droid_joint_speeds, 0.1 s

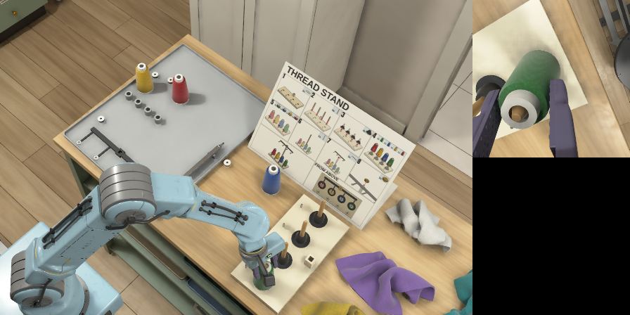R joints 40 32 3 107 -42 44 -100, 431 -356 110, -9 -30 -95, -97 26 1, 42. Torso joints 530. Base. Camera -21 -639 1464, 42 34 -84, 66 -75 2

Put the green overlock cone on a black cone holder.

[0.00, 0.00, 0.00, 0.00, 0.00, 0.00, 0.00, 0.55, 0.000, 0.000, 0.000, 0.00]
